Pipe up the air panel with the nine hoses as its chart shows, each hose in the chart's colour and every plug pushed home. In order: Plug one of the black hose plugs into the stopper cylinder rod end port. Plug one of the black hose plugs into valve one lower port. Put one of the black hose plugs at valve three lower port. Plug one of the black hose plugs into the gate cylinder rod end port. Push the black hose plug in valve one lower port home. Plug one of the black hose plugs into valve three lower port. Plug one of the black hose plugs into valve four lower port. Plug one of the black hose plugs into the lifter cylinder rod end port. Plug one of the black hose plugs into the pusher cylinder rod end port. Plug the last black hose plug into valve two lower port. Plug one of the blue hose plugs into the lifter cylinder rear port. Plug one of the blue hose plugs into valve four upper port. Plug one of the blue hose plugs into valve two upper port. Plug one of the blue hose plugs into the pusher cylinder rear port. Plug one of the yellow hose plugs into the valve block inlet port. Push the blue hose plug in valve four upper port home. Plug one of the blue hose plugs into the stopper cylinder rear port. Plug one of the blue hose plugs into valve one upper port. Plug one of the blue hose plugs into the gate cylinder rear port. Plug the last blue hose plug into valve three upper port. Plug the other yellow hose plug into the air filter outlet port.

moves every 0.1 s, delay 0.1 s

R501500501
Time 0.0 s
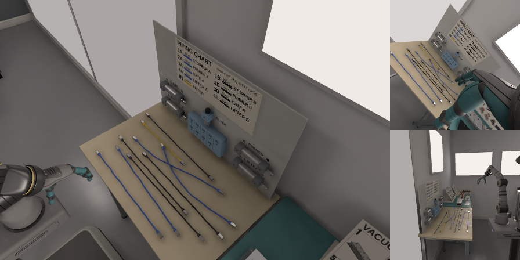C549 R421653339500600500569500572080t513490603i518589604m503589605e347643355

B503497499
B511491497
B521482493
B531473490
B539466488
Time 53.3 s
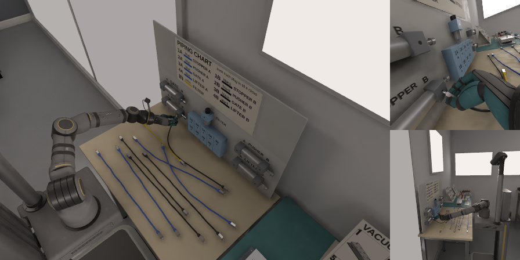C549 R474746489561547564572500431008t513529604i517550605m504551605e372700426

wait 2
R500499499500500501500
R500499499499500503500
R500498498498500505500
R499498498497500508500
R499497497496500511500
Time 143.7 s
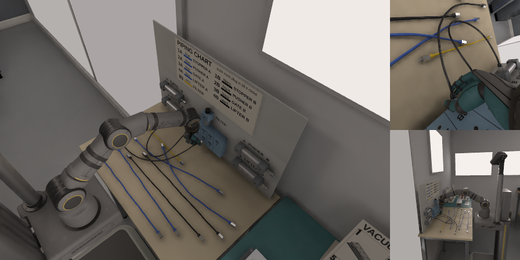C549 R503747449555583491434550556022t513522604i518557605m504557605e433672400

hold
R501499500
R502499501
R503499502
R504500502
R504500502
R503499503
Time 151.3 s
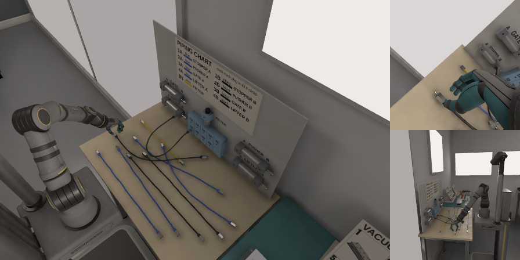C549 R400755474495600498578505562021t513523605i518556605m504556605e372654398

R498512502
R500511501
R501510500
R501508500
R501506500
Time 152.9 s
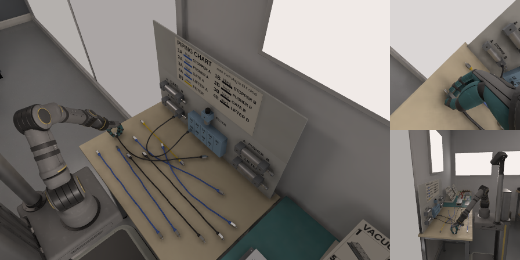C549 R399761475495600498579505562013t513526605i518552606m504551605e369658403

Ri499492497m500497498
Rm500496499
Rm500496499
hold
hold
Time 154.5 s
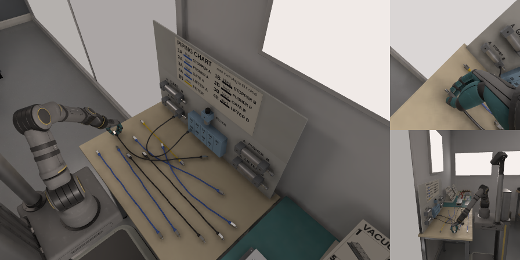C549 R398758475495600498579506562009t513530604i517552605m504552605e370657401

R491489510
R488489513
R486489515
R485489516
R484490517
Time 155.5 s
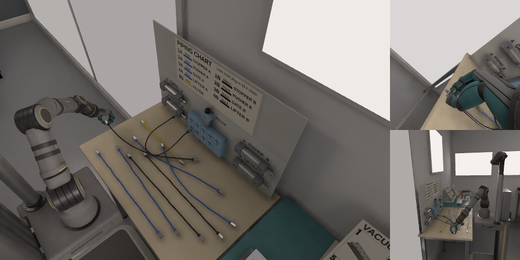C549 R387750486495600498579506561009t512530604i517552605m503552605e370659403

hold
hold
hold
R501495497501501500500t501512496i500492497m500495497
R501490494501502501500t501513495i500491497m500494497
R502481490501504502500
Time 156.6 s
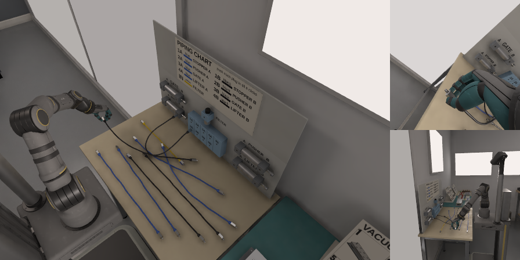C549 R387739481491600502583507555009t512530604i518551604m503551604e373652395

R520465483504515507500
R526470487504517507500
R532475490505519508500
R536476492505521508500
R538477492506521509500
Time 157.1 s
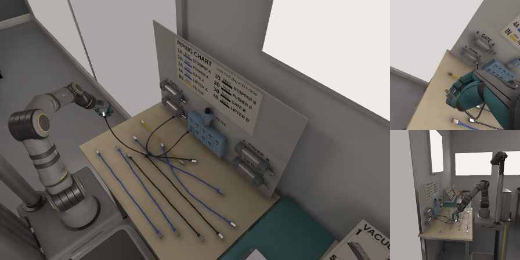C549 R394725475483598510592512537009t512530604i518551604m503551604e380646385

R538478493506521509500
R538478493506521509500
R538478493506522509500
R538479493505522509500
R538482494505521509500
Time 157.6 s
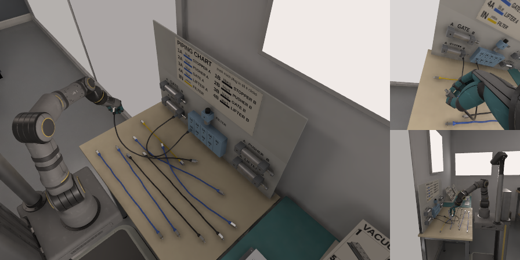C549 R409716473476594524597522510009t512530604i518551604m503551604e386644382

R539487497506521509500
R540491499506521509500
R541495502506521509500
R543498503506521509500
R543501504506521509500
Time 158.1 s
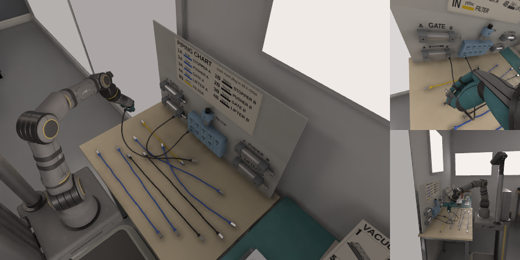C549 R424711472473588539592535484009t512530604i518551604m503551604e388644383

R542502504506521508500
R542502504506521508500
R542502504507521508500
R542502505507521509500
R543503505507521509500
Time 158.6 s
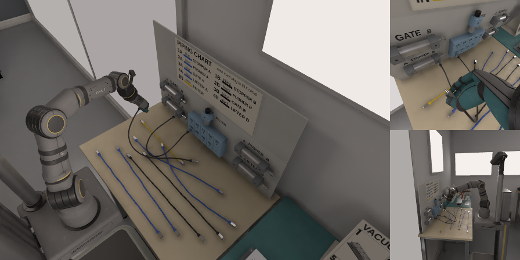C549 R441711475477581553579548462009t512530604i518551604m503551604e390647391

R542504507506520509500
R541505509505518508500
R539507513505516507500
R537508516504514505500
R534509517504511504500
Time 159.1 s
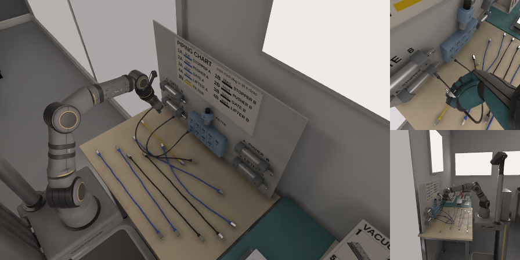C549 R457713479483574565561559447009t512530604i518551604m503551604e396654402

R530508517503508503500
R524507515502505502500
R519507513501503501500
R515505510501502501500
R511504508
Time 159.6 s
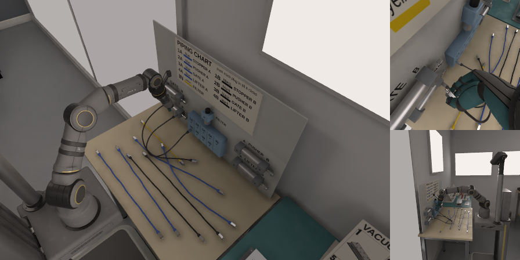C549 R468716486488572568552563443009t512530604i518551604m503551604e405663410

R508503505
R506502503
hold
hold
hold
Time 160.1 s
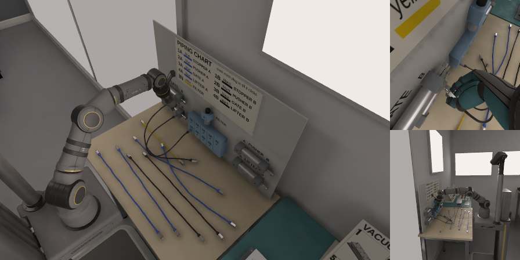C549 R471717488488571569551564443009t512530604i518551604m503551604e408667413

hold
R502500500t501512496i499493498
R503500500t501511497
R504500501t501510497i500494498m501495498
R505500501
R505499502t501510497i500495498m500496498
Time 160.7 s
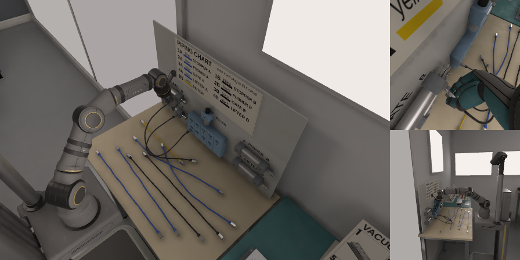C549 R472717489488571569551564443009t512529604i518551605m504551604e409667413

R504499502
R504499502
R504500502t501509497
hold
R503498500
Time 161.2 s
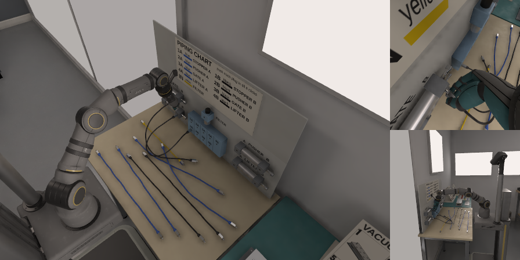C549 R474718490488571569551564443009t512529604i517551604m503551604e411669414

R503497499
R503496498
R503495498
R504495498
R503495498
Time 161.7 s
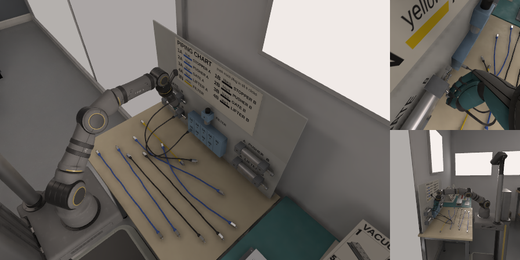C549 R474717490487571569551564443009t511529604i517551604m503551604e411669414

R503496498
hold
hold
hold
Rt504513496i500493498
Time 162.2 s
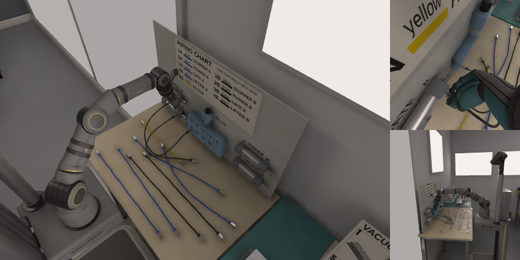C549 R475716489488571569551564443009t511529604i517551604m503551604e411669414

R502499499t505523490i500486495m501492497
Rt506532483i499480491m501489495
R503499500i499480490
R503498501
Rt507531484m500488495
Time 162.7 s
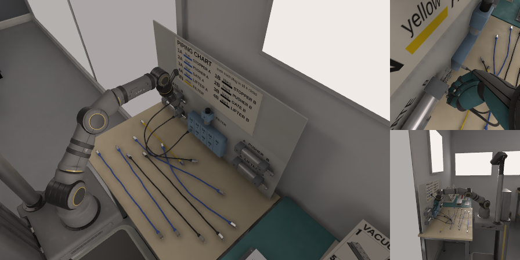C549 R475716489487571569551564443008t511530604i518550604m504551604e412669414

R503498501i499480491
R503498501
hold
R503498501
hold
hold
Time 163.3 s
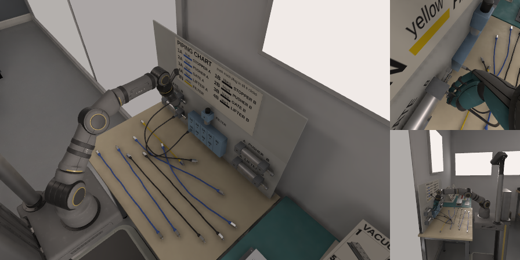C549 R475716489487572569551564442007t511531604i519551605m503551604e412670414

hold
R503498501
R504498502
hold
R504498503
R504498503
R504498503t509531483i498479489
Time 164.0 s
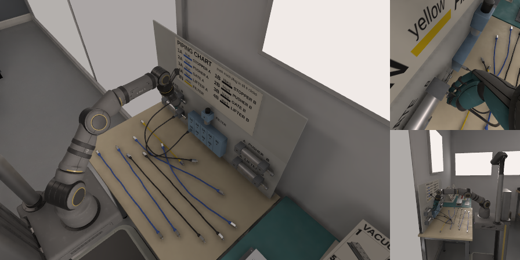C549 R475716490487572569551564442007t511531604i519551605m502551604e413671414

R504498503
hold
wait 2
R504499502
R504499503
R505499503
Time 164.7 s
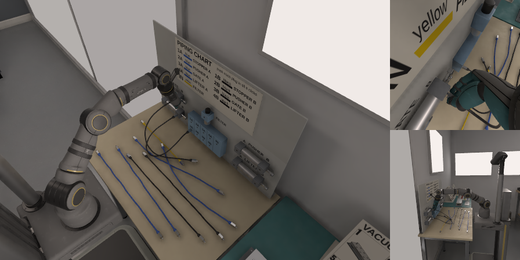C549 R476716490487571569551564443007t511531604i515551604m502551604e413672414

R505499504
R505499504
hold
R504499503
hold
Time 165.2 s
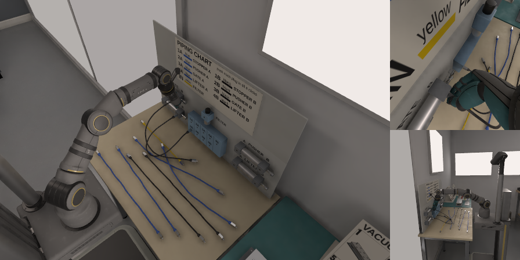C549 R476716491487572569551564442007t511531604i515551604m502551604e415673415

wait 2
R504499503
R505499504
hold
R506499505
Rt506531483i502479491m502490496
R506499505
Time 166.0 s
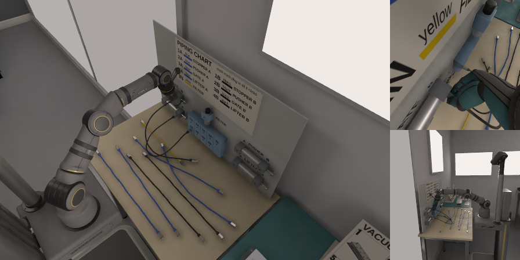C549 R476716491487572568551564442007t511531604i515551604m502551604e415674415

hold
hold
hold
R503500502
R502500501
R501500500
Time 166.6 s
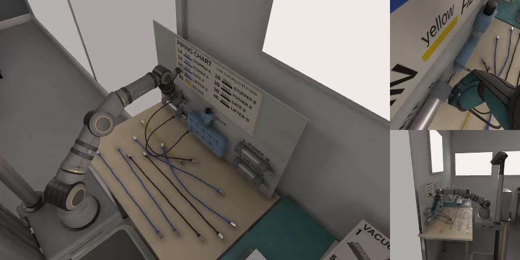C549 R477716491487572569550564442007t508531603i513552604m504552605e416674415

R501500499t506524489i503483493m500492497
R501500499t502509497i501494498m500497499
R501500499t499500500i499501500m500501500
Rt499499500i499501500m500501500
Rt500499500i499502500m500502500
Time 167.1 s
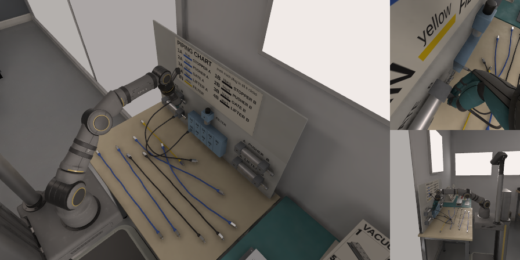C549 R477716491488571569551564443011t508529604i513553605m504553605e414672414

Rt500499500i499502500m500502500
Ri500501500m500501500
Rt501499499i500499500
Ri500498500
R500500499
hold
R498500498
R497499497
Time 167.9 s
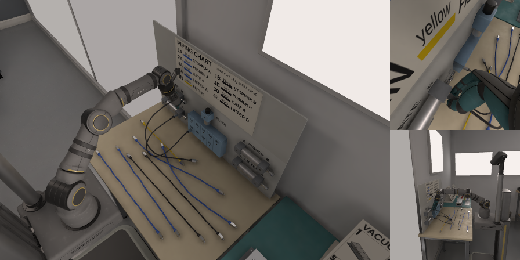C549 R476716491488571569551564443014t509527603i513553605m503554605e414672414

R497499496
R497499496
hold
R498500497
hold
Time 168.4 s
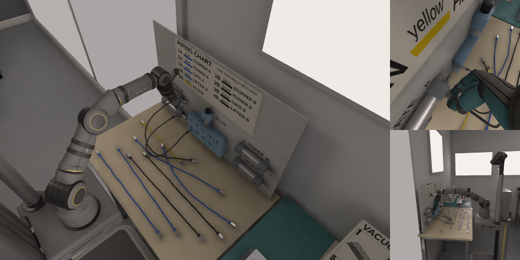C549 R475716490488571569551564443014t509527603i513553605m503554605e412670414

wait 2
Rt499501501
hold
Rt499501500
hold
R502499501t500501499
Rt504499501i503499500m500497500
R503499501i505501501m500495500
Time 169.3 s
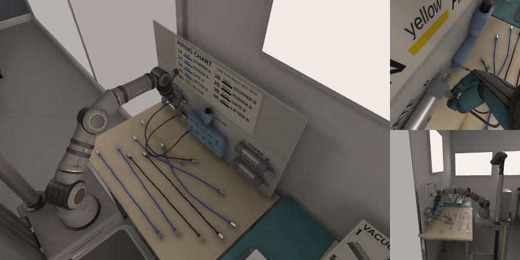C549 R475716489488571569551564443014t508527603i513552605m503554605e412669414

Rt504498501m500495500
R502500501i502501500
R501499502t502513496i500492497m500496498
R502499502t503526489i499483493m501492495
R502499502t504533483i499478490m501489494
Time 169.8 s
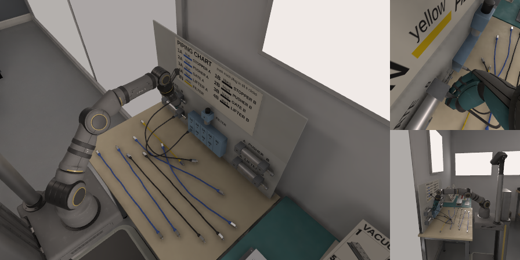C549 R476716490488571569551564443010t513529604i517551605m503551605e413671414

R503499502t504530484m501488494
R503498502
R504498503
R505499504
hold
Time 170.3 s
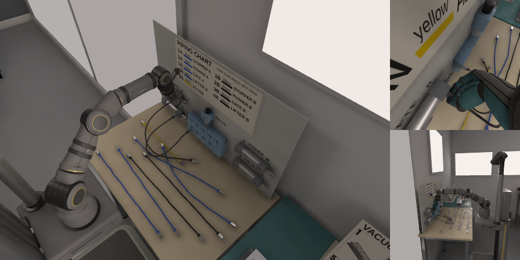C549 R476716490487572569551564442007t513531603i517551605m504551605e414672414

hold
hold
R504499503
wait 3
R503499502
R503499501
R502500500
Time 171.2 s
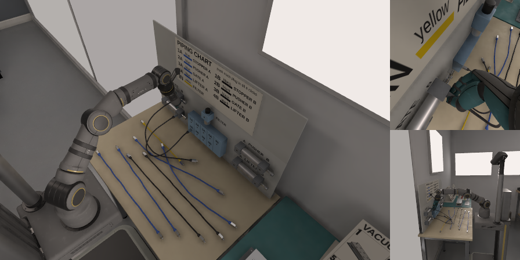C549 R476716490487572569550564442007t512531603i517551605m504551605e414672415

R501500499
R500500498
hold
R499499498
R499499498
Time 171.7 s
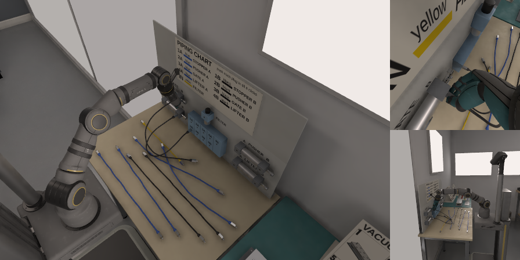C549 R476716490488571569551564443007t513531603i518551605m504551605e413671414

hold
R499499498
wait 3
R499499497
R498499497
R497499496
R496499495
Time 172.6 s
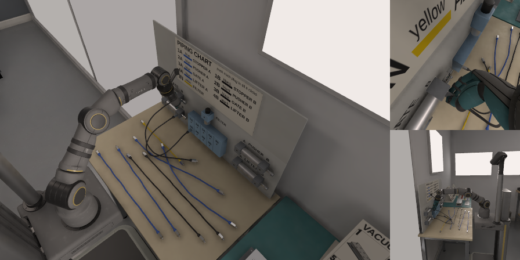C549 R475716490488571569551564443007t514531603i518551605m504551605e412670414

hold
R497499496
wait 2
R500499498
R501499499t501522490i499484493m500491496
Rt500508497i500494498m500497499
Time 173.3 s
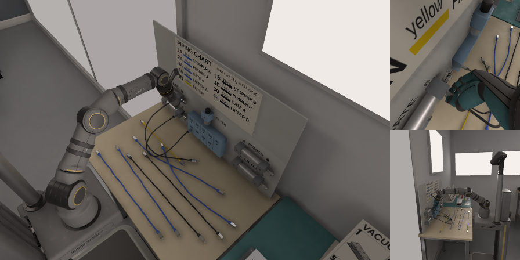C549 R475716490488571569551564443007t514531603i518551605m504550605e411669413

R501499499t500499500i500501500m500501500
Rt500499500i500501500m500501500
Rt500499500i500502500m500502500
Rt500499500
Ri500501500
R499500498t501499500
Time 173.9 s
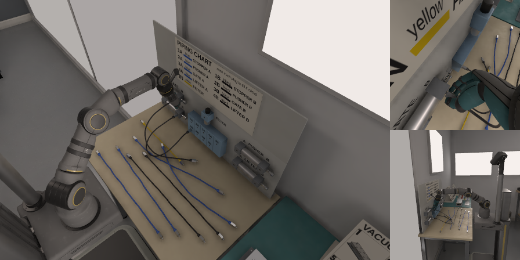C549 R475716490488571569551564443013t514528604i518554605m504553605e412670414

R498500497
R497500496i500499500
R497499496i500498500
hold
hold
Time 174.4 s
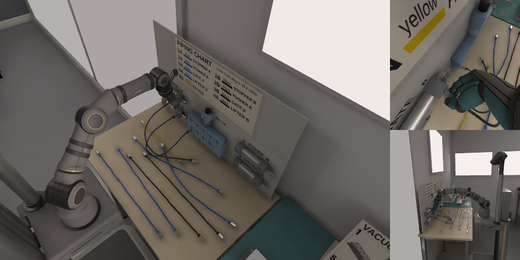C549 R474716489488571569551564443014t515527604i518553605m504553605e411668413

hold
Rt498500501i499498500m499497500
Rt498502501i499496500m499495500
Ri500499500m500495500
Rt499505500i500501500m500494500
Rt500507498i500495499m500498499
Rt502520492i499486495m500494496
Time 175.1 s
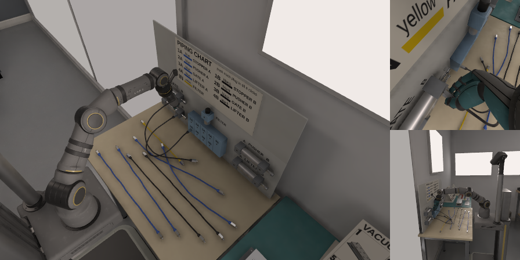C549 R474716488488571569551564443010t513528605i518552605m503550606e410668413

Rt504531483i499478490m501489493
Rt504533482i499478489m501488493
Ri499477489m501487494
hold
hold
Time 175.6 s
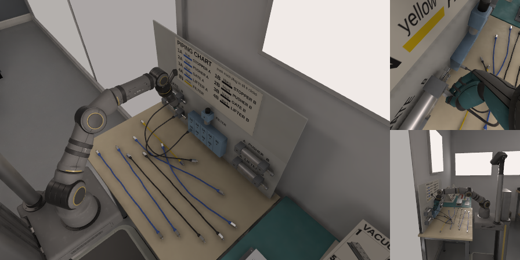C549 R474716488488571569551564443007t514530604i518550605m504549605e410668413

R500499499
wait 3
R501499500
R502499500
R502499501
R503498502
R504499503
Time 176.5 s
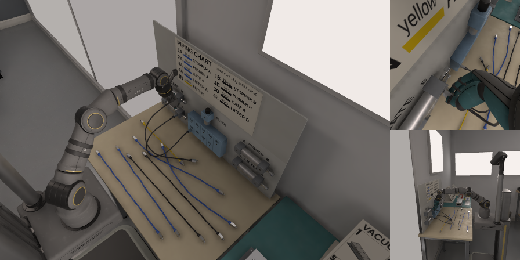C549 R474716488488571569551564443007t514530604i518550605m504549605e411668413

R504499504
R504499504
R504499504
R504498504
R504499504
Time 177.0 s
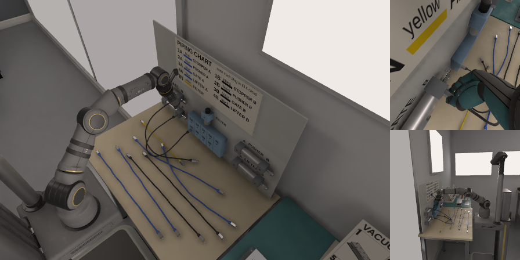C549 R475716489488572569551564442007t513530604i518551605m504549606e412669414

R504499504
hold
hold
Rt506531483m500486493
hold
hold
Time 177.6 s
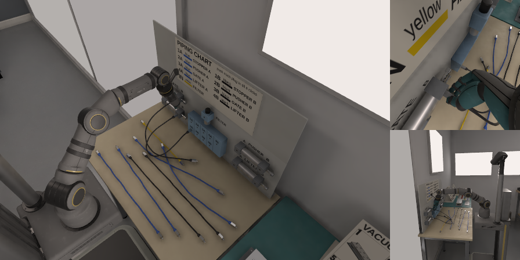C549 R475716489487572569550564442007t512531604i518551605m502550606e412670414

R502499502
R501499501
R500500500
R499500499
R498500498
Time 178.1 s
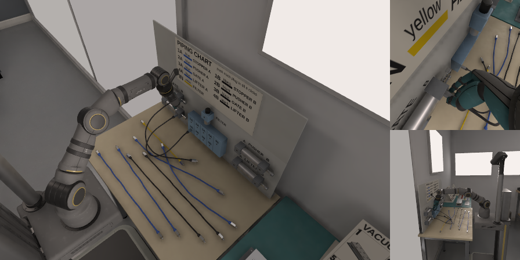C549 R475716489488571569551564443007t512530604i518550605m501549605e412669413

R498500497
R497500497e493497501
R497500497
R497499496
R497499496
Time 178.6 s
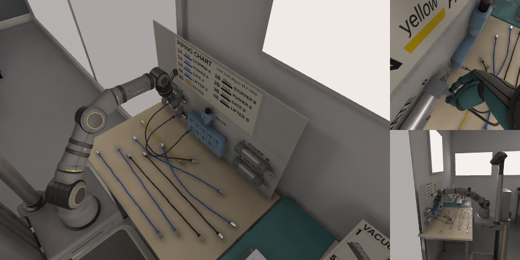C549 R474716489488571569551564443006t515530604i519550605m501548605e409668413

hold
hold
hold
R499499497t502533481i497476488
R500500498
R501500499
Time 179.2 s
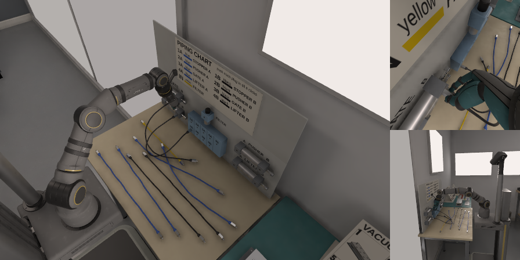C549 R474716488488571569551564443006t516530604i519550605m501547605e409668413

R502499499
hold
hold
hold
hold
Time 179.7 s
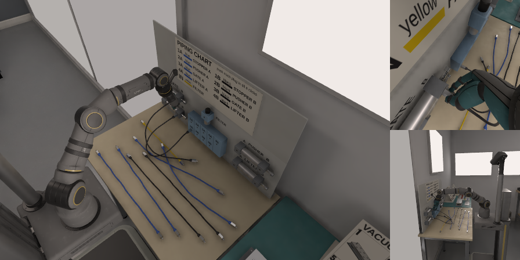C549 R474716489488571569551564443006t515530604i519550605m501548605e410668414

R500500498
R499500497
R497500496
hold
R496499495
R495499494
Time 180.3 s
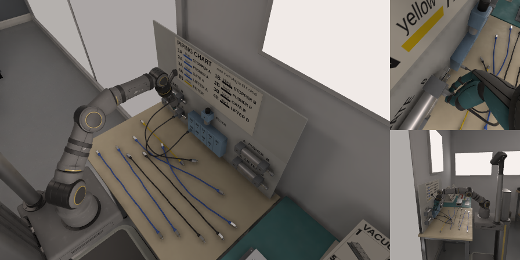C549 R474716488488571569551564443006t516530604i519550605m501547605e409667413

hold
hold
hold
hold
hold
